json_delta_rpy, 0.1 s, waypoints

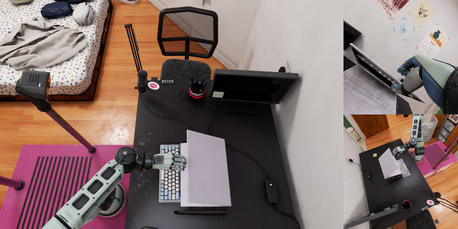R 660 26 312, 68 0 -73, 73 0 68, 33, tips 13 17 104, 17 62 105, 4 63 105, -10 63 102, -24 65 92. Camera 666 -220 1196, -4 46 -88, 100 2 -4

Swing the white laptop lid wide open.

{"arm": {"position": {"x": 21.8, "y": -1.0, "z": -10.6}, "rotation": {"roll": -0.1, "pitch": 1.5, "yaw": 0.3}, "grip": 0.30, "thumb": {"thumb_x": -0.6, "thumb_y": 2.5, "thumb_z": -0.3}, "index": {"index_x": 0.0, "index_y": -2.5, "index_z": 0.0}, "middle": {"middle_x": -1.0, "middle_y": -0.7, "middle_z": 0.0}, "ring": {"ring_x": 0.0, "ring_y": -2.0, "ring_z": 0.0}, "little": {"little_x": 1.0, "little_y": -3.0, "little_z": 0.0}}}
